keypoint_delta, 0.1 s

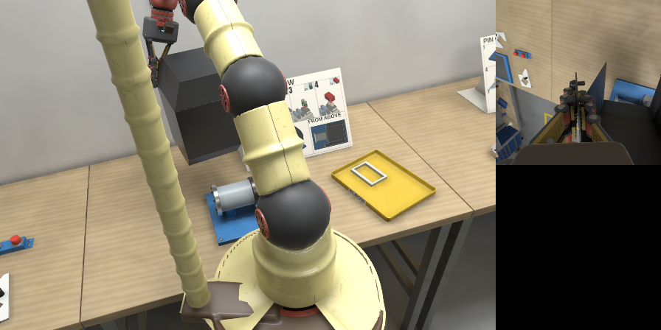R -331 560 1094, -27 91 -32, 83 39 40, 2. Base. Camera 969, -6 64 77, 100 9 0

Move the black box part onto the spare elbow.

R506490474532504486522499487 B500500500
